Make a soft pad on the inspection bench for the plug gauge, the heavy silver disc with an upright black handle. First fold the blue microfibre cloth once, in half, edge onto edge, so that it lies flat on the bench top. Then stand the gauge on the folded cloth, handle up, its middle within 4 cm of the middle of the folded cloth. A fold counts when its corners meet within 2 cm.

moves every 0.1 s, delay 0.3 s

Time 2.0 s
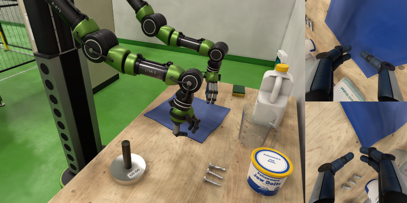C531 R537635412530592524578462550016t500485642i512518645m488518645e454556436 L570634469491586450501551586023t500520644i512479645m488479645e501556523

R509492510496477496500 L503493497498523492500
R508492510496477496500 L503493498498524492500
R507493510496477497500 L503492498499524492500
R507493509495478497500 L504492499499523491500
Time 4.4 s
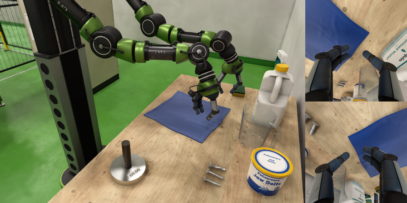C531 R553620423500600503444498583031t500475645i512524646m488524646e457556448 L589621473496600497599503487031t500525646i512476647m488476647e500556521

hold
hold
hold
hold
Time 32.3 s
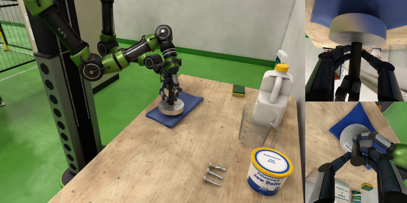C531 R524616470506600502464500593017t500482645i512517647m488517647e434589467 L524631471508554416599500510020t500519645i512482647m488482646e429598565

R501509506500500499500 L500509506
hold
hold
hold
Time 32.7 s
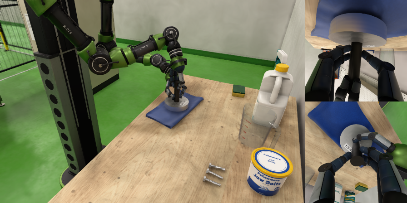C531 R531621483506600502463500593017t500482645i512517647m488517647e440585473 L531637485510553416599500512020t500519645i512482647m488482646e427598562

hold
hold
R497501499t500515494i500486495m500487495 L497500500t500484493i500514495m500512495
R496499498t500501500i500499500m500499500 L497499503t500501500i500501500m500501500
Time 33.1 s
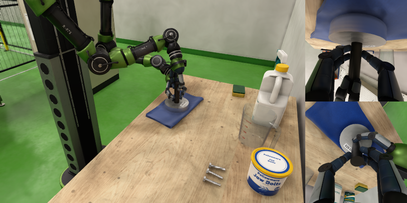C531 R531622483506600502463500593017t500482645i512517647m488516646e440585473 L531638485510553416599499512020t500519645i512482647m488482646e428598562

R493493495t500499500i500501500m500501500 L498497512t500501500i500499500m500499500
R489485491t500498500i500503500m500503500 L500494524t500502500i500497500m500497500
R484476479t500498499i500504500m500504500 L509489536t500503500i500496500m500498499
R481470467t500494499i500510500m500509500 L519482543t500508500i500491500m500493500
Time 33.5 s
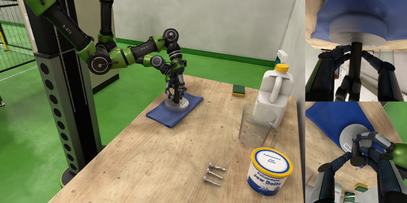C531 R531623483507600502463500593019t500481645i512517647m488517647e439585473 L531638485510553416599500512022t500521645i512482647m488482647e428598562

R481469453t500485500i500516500m500517499 L532473541t500516501i500484500m500485500
R483471443t500478501i500522500m500526498 L541468536t500523500i500478499m500478500
R485475438t500482500i500519499m500520499 L547465528t500517500i500482499m500482500
R488478440t500489500m500511500 L548466522t500510500
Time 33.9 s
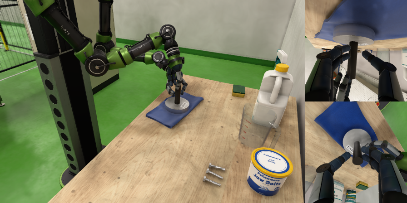C531 R527616478507600502463500593029t500476645i512521647m488524647e437587470 L534635495510553416599499512030t500524645i512477647m488477647e426598559

R491485458m500502501 L534475514
R494492478 L518486507
Ri500501500m500499500
R498498499
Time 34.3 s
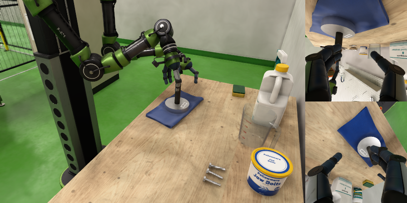C531 R522607458507600503463500593072t500455646i512543647m488546646e435589463 L548624505510553416599499512071t500545645i512456646m488457647e439599556

L498498500m500499500
hold
hold
R499499499
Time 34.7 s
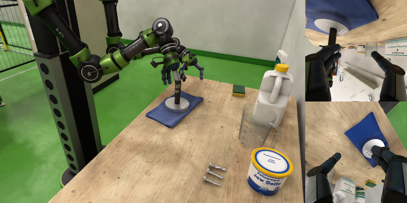C531 R521606453506600502463500593074t500454646i512545646m488545647e434589461 L553621507510553416599500512074t500546646i512455646m488455647e444599555

R498499498 L498499498
hold
hold
L498499499
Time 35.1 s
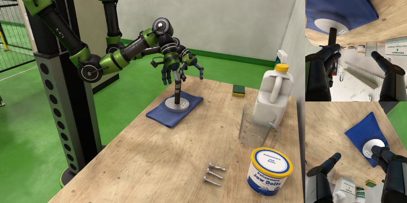C531 R522606453506600502463500593074t500454646i512545646m488545647e434589461 L553621507510553416599500512074t500546646i512455646m488455647e444599555

hold
hold
hold
hold
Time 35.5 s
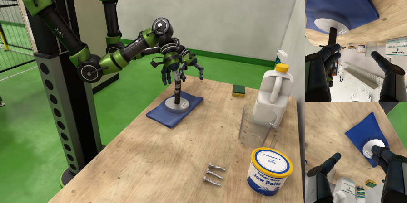C531 R521605452506600502463500593074t500454646i512545646m488545647e434589461 L553621507510553416599499512074t500546646i512455646m488455647e444599555

hold
hold
hold
hold
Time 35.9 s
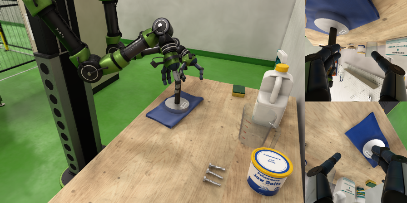C531 R521606452506600502463500593074t500454646i512545646m488545647e434589461 L553621507510553416599500512074t500546646i512455646m488455647e443599555

hold
